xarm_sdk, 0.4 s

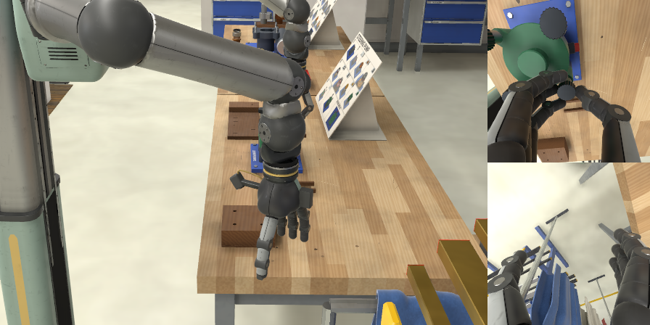R 477 -413 191, 1 2 -100, 43 90 3, 122, tips 0 -71 144, 23 69 147, 0 69 147, -23 69 147. L 553 366 150, 0 0 -100, 98 -22 0, 22, tips 0 18 144, 23 -11 145, 0 -22 147, -23 -10 145. Base. Camera 416 -1407 806, 0 91 -41, 100 1 1
right.set_servo_cartesian([477.0, -413.3, 190.7, 178.5, -0.1, 154.6])
right.set_gripper_position(824)
right.move_thumb(0.0, -70.6, 144.4)
right.move_index(23.0, 68.6, 146.7)
right.move_middle(0.0, 69.3, 147.1)
right.move_ring(-23.0, 68.7, 146.7)
left.set_servo_cartesian([552.8, 366.0, 149.7, 179.9, 0.1, 77.5])
left.set_gripper_position(147)
left.move_thumb(0.0, 17.5, 144.4)
left.move_index(23.0, -10.6, 144.6)
left.move_middle(0.0, -22.0, 147.2)
left.move_ring(-23.0, -9.9, 144.5)
base.move(0.0, 0.0, 0.0)

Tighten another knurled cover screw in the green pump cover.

right.set_servo_cartesian([476.8, -413.4, 191.0, 178.4, -0.1, 154.6])
right.set_gripper_position(825)
right.move_thumb(0.0, -70.5, 144.5)
right.move_index(23.0, 69.4, 147.1)
right.move_middle(0.0, 69.3, 147.0)
right.move_ring(-23.0, 68.6, 146.8)
left.set_servo_cartesian([550.6, 365.6, 148.1, 180.0, 0.0, 26.5])
left.set_gripper_position(49)
left.move_thumb(0.0, 11.7, 142.5)
left.move_index(23.0, -12.8, 144.8)
left.move_middle(0.0, -11.9, 144.2)
left.move_ring(-23.0, -12.2, 144.8)
base.move(-0.1, -0.1, 0.0)
